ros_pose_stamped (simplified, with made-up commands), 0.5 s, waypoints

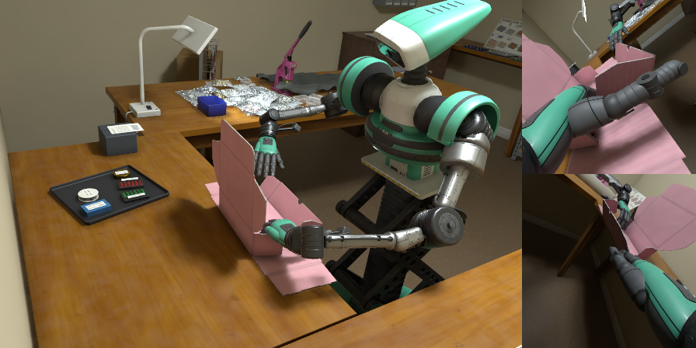R 362 -268 809, 15 24 -96, 49 82 28, 30, tips 56 104 74, 26 144 96, 5 154 102, -18 145 98, -39 121 88. L 542 121 818, -6 -36 -93, 7 93 -36, 62, tips 123 -19 41, 22 -95 126, 7 -98 125, -13 -97 122, -33 -90 109. Base. Camera 1093 914 1525, -45 -77 -46, -88 47 8
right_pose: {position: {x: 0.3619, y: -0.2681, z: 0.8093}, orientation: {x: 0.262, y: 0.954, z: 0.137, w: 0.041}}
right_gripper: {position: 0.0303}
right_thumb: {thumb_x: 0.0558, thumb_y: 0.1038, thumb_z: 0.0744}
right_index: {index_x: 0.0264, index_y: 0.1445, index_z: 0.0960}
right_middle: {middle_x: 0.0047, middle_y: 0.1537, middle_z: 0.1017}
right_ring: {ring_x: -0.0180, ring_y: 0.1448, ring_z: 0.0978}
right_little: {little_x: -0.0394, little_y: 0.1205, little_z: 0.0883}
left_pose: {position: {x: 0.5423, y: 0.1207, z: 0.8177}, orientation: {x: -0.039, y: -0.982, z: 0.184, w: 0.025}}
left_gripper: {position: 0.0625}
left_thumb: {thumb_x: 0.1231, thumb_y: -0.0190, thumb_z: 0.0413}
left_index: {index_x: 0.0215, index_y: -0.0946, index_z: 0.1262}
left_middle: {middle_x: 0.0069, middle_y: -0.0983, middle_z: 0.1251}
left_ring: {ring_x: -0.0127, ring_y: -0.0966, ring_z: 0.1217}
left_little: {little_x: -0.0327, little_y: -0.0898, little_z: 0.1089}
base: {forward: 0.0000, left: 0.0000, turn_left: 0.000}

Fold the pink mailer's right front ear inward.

right_pose: {position: {x: 0.3300, y: -0.1901, z: 0.7977}, orientation: {x: 0.280, y: 0.950, z: 0.133, w: 0.041}}
right_gripper: {position: 0.0302}
right_thumb: {thumb_x: 0.0558, thumb_y: 0.1037, thumb_z: 0.0740}
right_index: {index_x: 0.0266, index_y: 0.1441, index_z: 0.0958}
right_middle: {middle_x: 0.0039, middle_y: 0.1535, middle_z: 0.1024}
right_ring: {ring_x: -0.0176, ring_y: 0.1453, ring_z: 0.0971}
right_little: {little_x: -0.0398, little_y: 0.1227, little_z: 0.0854}
left_pose: {position: {x: 0.5397, y: 0.1221, z: 0.8032}, orientation: {x: -0.040, y: -0.984, z: 0.168, w: 0.043}}
left_gripper: {position: 0.0477}
left_thumb: {thumb_x: 0.1231, thumb_y: -0.0194, thumb_z: 0.0415}
left_index: {index_x: 0.0216, index_y: -0.0934, index_z: 0.1263}
left_middle: {middle_x: 0.0083, middle_y: -0.0876, middle_z: 0.1259}
left_ring: {ring_x: -0.0127, ring_y: -0.0967, ring_z: 0.1217}
left_little: {little_x: -0.0327, little_y: -0.0913, little_z: 0.1081}
base: {forward: -0.0001, left: -0.0001, turn_left: 0.000}
